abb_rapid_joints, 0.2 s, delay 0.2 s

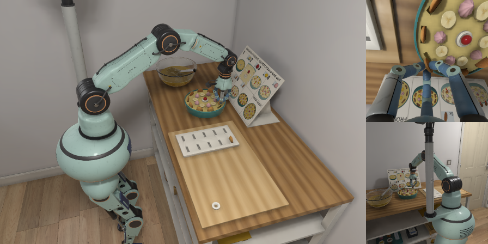R joints -9 51 66 2 59 -56, 623 114 93, -2 4 -100, 43 90 2, 8, tips 0 -12 146, 12 6 147, -10 5 146. Torso joints 320. Base. Camera 104 -980 921, 21 74 -63, 96 -27 0
MoveAbsJ [-9.5,50.9,66.5,1.8,59.3,-55.8], vmax, fine, tool0;
g_MoveTo 8.2;
Set_thumb [0.0,-12.2,145.6];
Set_index [11.6,6.2,147.4];
Set_middle [-9.7,5.1,146.5];
Set_torso [319.6];
Set_base [0.0,0.0,0.0];

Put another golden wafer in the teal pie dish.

MoveAbsJ [-9.6,51.3,67.3,1.4,57.6,-55.5], vmax, fine, tool0;
g_MoveTo 0.0;
Set_thumb [0.0,-10.1,144.8];
Set_index [3.6,2.3,143.4];
Set_middle [-4.8,6.0,145.0];
Set_base [-0.1,-0.2,0.0];
